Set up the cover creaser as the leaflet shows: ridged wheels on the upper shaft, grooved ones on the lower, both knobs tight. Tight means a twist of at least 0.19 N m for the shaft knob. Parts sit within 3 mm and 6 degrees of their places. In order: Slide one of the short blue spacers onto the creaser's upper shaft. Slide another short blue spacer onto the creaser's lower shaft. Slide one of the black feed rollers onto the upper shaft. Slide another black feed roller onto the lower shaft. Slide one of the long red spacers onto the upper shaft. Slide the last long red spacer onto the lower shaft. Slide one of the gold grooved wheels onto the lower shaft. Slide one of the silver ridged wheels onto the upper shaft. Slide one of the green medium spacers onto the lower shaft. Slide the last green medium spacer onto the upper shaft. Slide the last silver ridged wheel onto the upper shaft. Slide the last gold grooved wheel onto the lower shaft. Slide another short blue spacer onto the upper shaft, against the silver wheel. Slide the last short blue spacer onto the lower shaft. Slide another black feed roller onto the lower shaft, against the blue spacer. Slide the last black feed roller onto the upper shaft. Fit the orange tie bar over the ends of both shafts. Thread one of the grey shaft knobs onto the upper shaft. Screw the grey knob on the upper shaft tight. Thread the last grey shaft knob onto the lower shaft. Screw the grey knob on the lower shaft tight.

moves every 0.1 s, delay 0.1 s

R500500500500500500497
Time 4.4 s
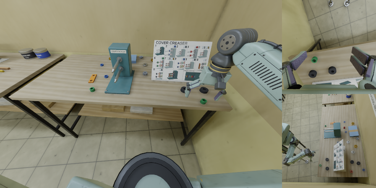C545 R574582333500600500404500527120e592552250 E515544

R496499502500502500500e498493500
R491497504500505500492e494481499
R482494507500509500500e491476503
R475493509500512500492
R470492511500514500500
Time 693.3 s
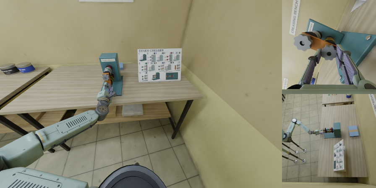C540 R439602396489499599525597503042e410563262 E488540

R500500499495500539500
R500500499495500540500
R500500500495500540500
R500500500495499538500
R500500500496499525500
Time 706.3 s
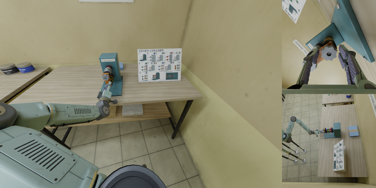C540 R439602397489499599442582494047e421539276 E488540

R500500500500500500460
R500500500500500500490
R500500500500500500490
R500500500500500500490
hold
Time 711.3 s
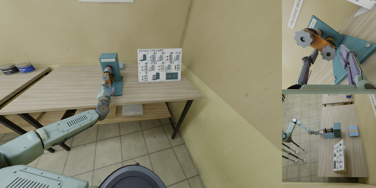C540 R439602397489500599563577508064e408573259 E488540

R499501499503500467500
R501500500504501468500
R500500500504500468500
R499500500504500468500
R500500500504500468500
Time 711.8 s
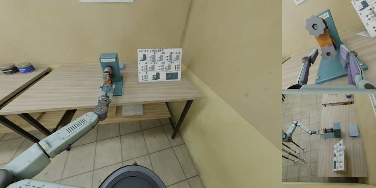C540 R439602397488500599595530511064e408591254 E488540

R500500500504500468500
R500500500504500468500
R501500500504500468500
R501500500503500468500
R500500500503501468500
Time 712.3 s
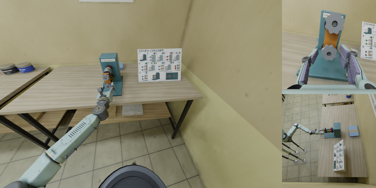C540 R439602397489500599594467511064e412607252 E488540

R500500500504500468500
R500501500504500467500
R501500500504500468500
R500500500503500471500
R500500500502500484500
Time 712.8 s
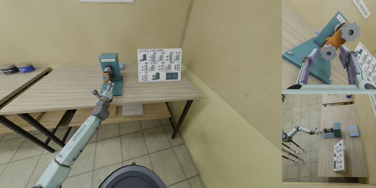C540 R439602397489500599565424507064e418622252 E488540

hold
R499500500500500500500
hold
hold
hold
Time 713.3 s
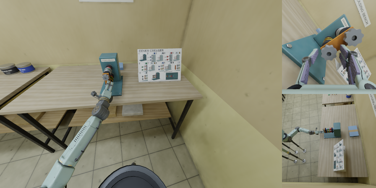C540 R439602397489500599557418506064e419623252 E488540

hold
R500500500500500500460
R500500500500500500460
R500500500500500500460
R500500500500500500460
R500500500500500500460
R500500500500500500490
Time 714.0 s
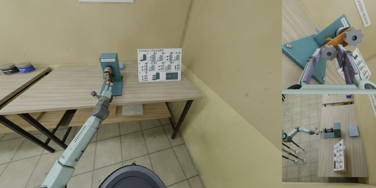C540 R439602397489500599557418506043e419623252 E488540

R500500500500500500490
R500500500500500500490
hold
hold
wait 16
R501500500500500502500
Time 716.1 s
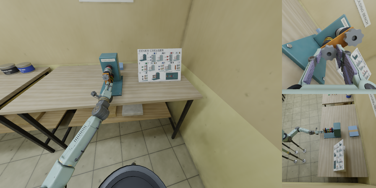C540 R439602397489500599557418506042e419623252 E488540

R501500500499500508500
R501500500499500513500
R500500500498500516500
R500500500498500517500
R500500500498500516500
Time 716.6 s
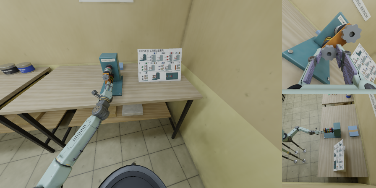C540 R439602397489500599574433508042e416618252 E488540

R500500500498500516500
R501500500498500516500
R500500500498500516500
R500500500498500516500
R500500500498500517500
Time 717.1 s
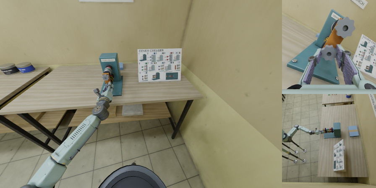C540 R439602397489500599591459510042e413610252 E488540

R500500500498500516500
R500500500498500516500
R500500500498500516500
R500500500498500516500
R500500500498500516500
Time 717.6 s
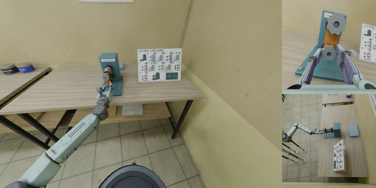C540 R439602397489500599598484511042e410602253 E488540

R500500500498500516500
R500500500498500517500
R500500500498500514500
R500500500499500508500
hold
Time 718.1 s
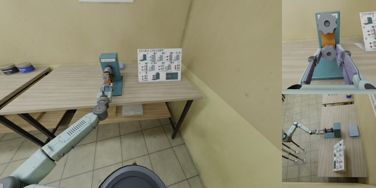C540 R439602397489500599599509511042e409594254 E488540

hold
R500500500500500504500
R500500500498500517500
R500500500497500530500
R500500500496500536500
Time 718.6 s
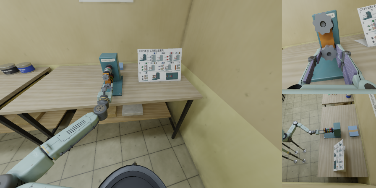C540 R439602397489500599595530511042e408588255 E488540

R500500500496500537500
R500500500496500537500
R500500500496499536500
R500500500496499537500
R500500500496500538500
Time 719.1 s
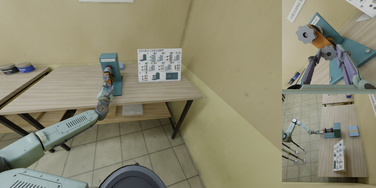C540 R439602397489500599556583506042e409567261 E488540

R500500500496500538500
R500500500496499539500
R500500500496500539500
R500500500496500539500
R500500500496500539500
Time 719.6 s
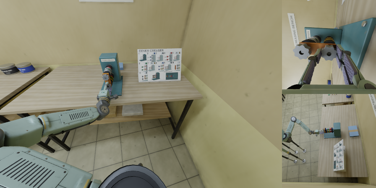C540 R439602397489500599491600499042e415548270 E488540

R500500500496500539500
R500500500497500538500
R500500500498500526500
R500500500499500511500
hold
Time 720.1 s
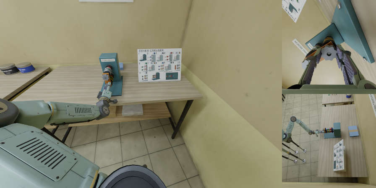C540 R439602397489500599443582494042e422538277 E488540

hold
R500500500500500500522
hold
hold
hold
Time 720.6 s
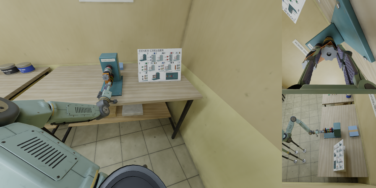C540 R439602397489500599442581494054e422538277 E488540

hold
hold
hold
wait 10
R500500500500500495500
R500499500502500483500
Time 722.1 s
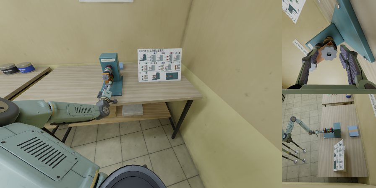C540 R439602397489500599443582494064e422538277 E488540

R500500500503500473500
R500500500504500469500
R500500500504500468500
R499500500504500468500
R500501500503501467500
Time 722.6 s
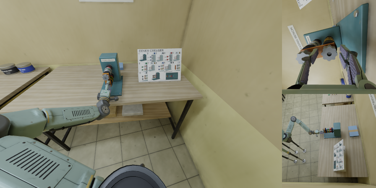C540 R439602397489500599488599499064e415549270 E488540

R500501500503501468500
R500500499504500468500
R500500499504500468500
R500500500504500468500
R500500500504500468500
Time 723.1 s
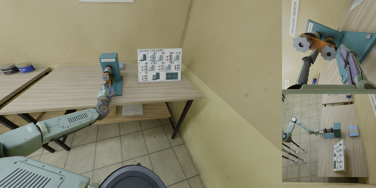C540 R439602397489500599550586506064e409565262 E488540

R500500500503500468500
R500500500503501469500
R500500500504501469500
R499501500504500468500
R500500500504500468500
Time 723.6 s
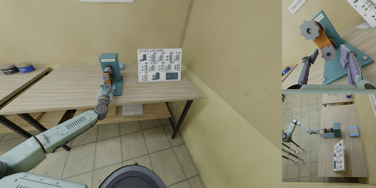C540 R439602397490500599586550509064e408582256 E488540

R500500500504500469500
R500500500504500468500
R500500500503500468500
R500500500503500468500
R500500499504500468500
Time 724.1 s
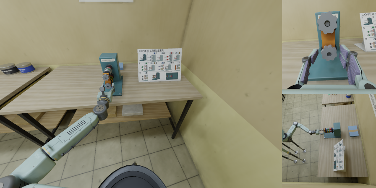C540 R439602397489500599599494511064e410599253 E488540

R500500500504500468500
R501500500504500467500
R500500500504500468500
R500500500504500469500
R500500500503500469500
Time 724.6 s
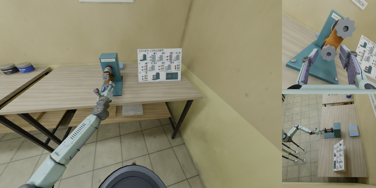C540 R439602397489500599580440508064e415615252 E488540

R500501500503500473500
R500500500502500485500
R499500500501500495500
hold
hold
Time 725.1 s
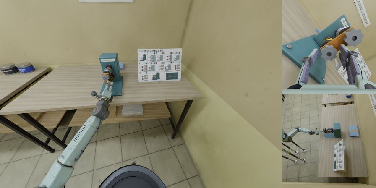C540 R439602397489499599557418506064e418622252 E488540

hold
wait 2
R501500500500500500460
R501500500500500500460
R500500500500500500460
R500500500500500500460
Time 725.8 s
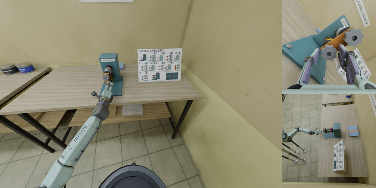C540 R439602397489499599557418506044e418622252 E488540

R500500500500500500460
R500500500500500500490
R500500500500500500490
R500500500500500500490
hold
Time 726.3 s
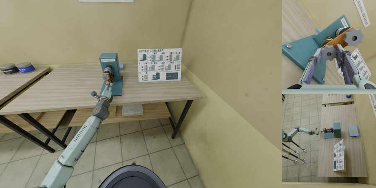C540 R439602397489500599557418506042e418622252 E488540

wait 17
R500500500499500506500
R500500500498500521500
R500500500496500534500
R500500500495500540500
R500500500495500540500
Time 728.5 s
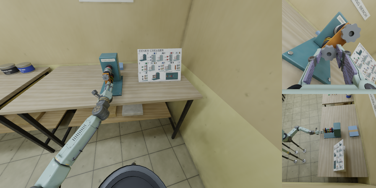C540 R439602397489499599585447509042e413611252 E488540

R500500500495500540500
R500500500496500539500
R500500500496500538500
R500500500496500537500
R500500500496500536500
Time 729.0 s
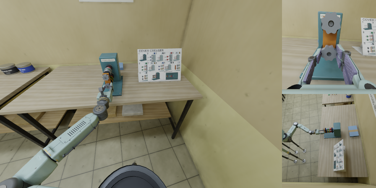C540 R439602397489499599599508511042e408592254 E488540

R500500500496500537500
R500500500496500537500
R500500500496499537500
R500500500496499536500
R500500500496499537500
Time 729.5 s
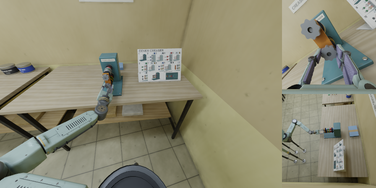C540 R439602397490500599573567508042e408571260 E488540

R500500500496499537500
R500500500496500538500
R500500500496500540500
R500500500496499540500
R500500500496499540500
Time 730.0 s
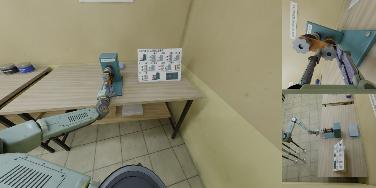C540 R439602397489500599515599501042e414551268 E488540

R500500500497500533500
R501500500501500491500
R500500500502500479500
hold
hold
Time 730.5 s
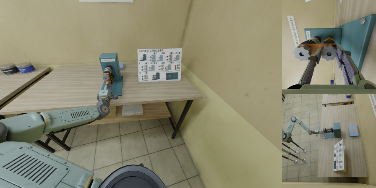C540 R439602397489500599501600500042e415549269 E488540

hold
R500500500500500500522
hold
hold
hold
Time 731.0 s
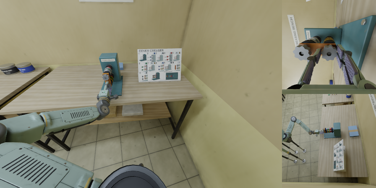C540 R439602397489500599500600500053e415549269 E488540

hold
hold
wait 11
R500499500500500496500
R500499500502500485500
R500500500503500474500
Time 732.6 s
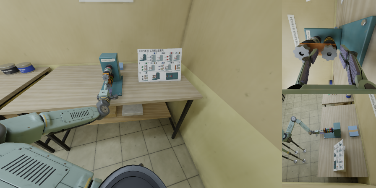C540 R439601397489500599505600501064e414551268 E488540

R499501500504500468500
R500500500504500467500
R500501500503500468500
R501501500503501468500
R500500500504501468500
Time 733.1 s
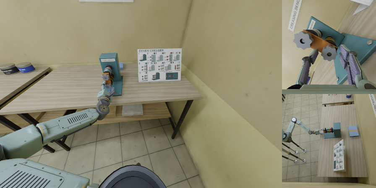C540 R439602397489500599557582506064e409567261 E488540

R499500499504500468500
R500500499503500471500
R501500500502500483500
hold
hold
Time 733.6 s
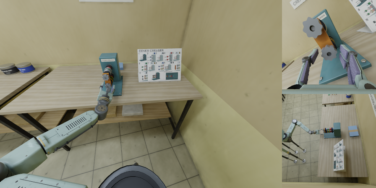C540 R439602397489500599587549510064e408579257 E488540

hold
hold
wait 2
R500500500500500500460
R500500500500500500460
R500500500500500500460
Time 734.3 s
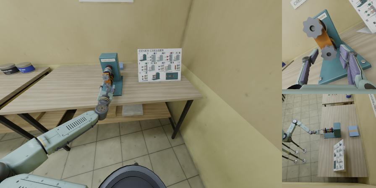C540 R439602397489500599587549510055e408579258 E488540

R500500500500500500460
R500500500500500500460
R500501500500500500490
R500501500500500500490
R500501500500500500490
